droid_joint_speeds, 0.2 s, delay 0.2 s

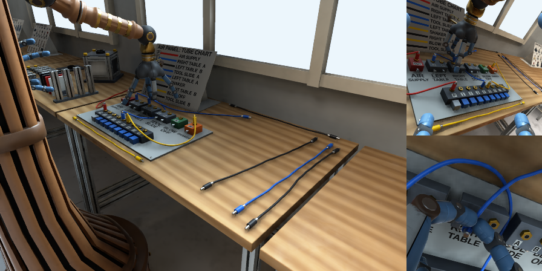R joints -89 54 113 85 -53 -69 101, 499 78 70, 0 0 -100, -36 -93 0, 0, tips 0 -8 166, 117 0 176, 0 10 165, -126 0 173. L joints 13 -56 33 98 126 -90 33, 123 298 244, 84 -55 2, -19 -26 95, 195, tips 0 110 179, 110 0 179, 0 -109 179, -109 0 179. Torso joints 622. Camera -220 -1006 505, 63 64 -44, 72 -70 0

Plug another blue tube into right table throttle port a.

[0.00, 0.00, 0.00, 0.01, 0.00, -0.01, -0.01, 0.93, 0.000, -0.009, 0.000, 0.030, 0.000, -0.023, -0.004, 0.011, 0.001, -0.025, 0.000, -0.027, 0.00, 0.00, 0.00, 0.00, 0.00, 0.00, 0.00, 0.00, 0.000, 0.000, 0.000, 0.000, 0.000, 0.000, 0.000, 0.000, 0.000, 0.000, 0.000, 0.000, 0.000]
